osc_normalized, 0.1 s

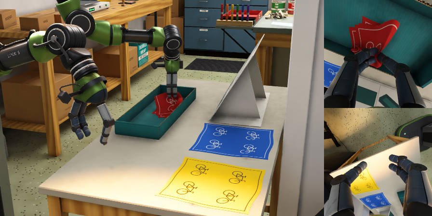R 511 -237 198, 0 0 -100, -95 31 0, 50, tips 0 -34 146, 12 33 147, -12 33 147. L 466 510 68, 4 -16 -99, -25 95 -16, 0, tips 0 5 146, 12 -8 147, -12 -10 146. Base. Camera 1006 -1127 621, -32 89 -34, 94 33 -1

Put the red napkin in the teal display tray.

[0.000, 0.000, 0.000, 0.000, 0.000, 0.000, 0.21, 0.000, 0.000, 0.000, 0.000, 0.000, 0.000, 0.000, 0.000, 0.000, -0.003, 0.038, -0.019, -0.008, -0.002, 0.000, 1.00, 0.000, 0.000, 0.000, 0.000, 0.000, 0.000, 0.000, 0.000, 0.000, 0.000, 0.000, 0.000]
